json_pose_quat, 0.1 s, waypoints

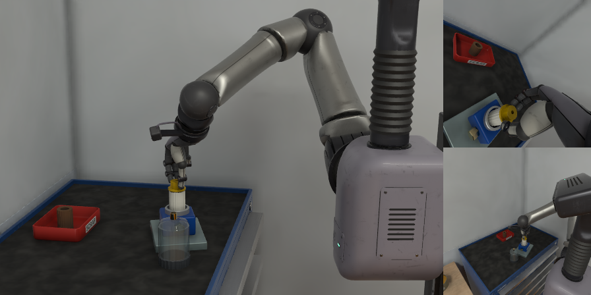R 400 -237 123, -1 0 -100, 37 -93 0, 31, tips 13 17 104, 20 60 105, 5 61 105, -9 34 55. Base. Camera 331 1065 532, -1 -97 -25, -100 1 0
{"arm": {"position": [0.400, -0.237, 0.123], "rotation": [0.001, -0.982, -0.188, 0.007], "gripper": 0.031, "thumb": [0.013, 0.017, 0.104], "index": [0.020, 0.060, 0.105], "middle": [0.005, 0.061, 0.105], "ring": [-0.009, 0.034, 0.055]}, "base": [0.000, 0.000, 0.000]}

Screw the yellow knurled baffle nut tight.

{"arm": {"position": [0.400, -0.236, 0.121], "rotation": [0.011, -0.921, -0.390, 0.002], "index": [0.019, 0.060, 0.105], "ring": [-0.009, 0.033, 0.055]}}
